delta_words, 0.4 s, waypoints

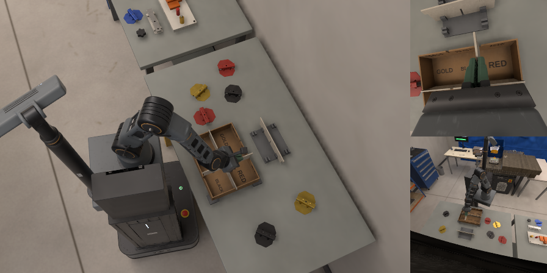R 160 1501 540, 64 71 28, 40 0 -92, 3. Base. Camera 1613, 2 92 39, 100 -2 0

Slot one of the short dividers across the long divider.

R down 8 near 3 tipaway 0 close 3 B500500500
